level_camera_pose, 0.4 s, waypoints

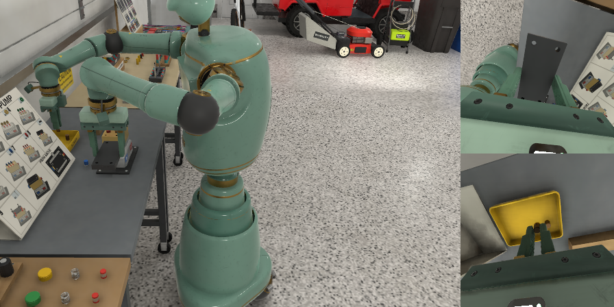R -617 638 1317, 1 100 0, -4 0 100, 12. L -303 514 909, 0 100 0, -100 0 -4, 58. Base. Camera 1567, 2 49 87, 100 -4 0
R346660579501600500496500600012 L424629477500600500400500496058 B500500500

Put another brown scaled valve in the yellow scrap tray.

R343670579500600500496500600000 L424628477500600500400500496033
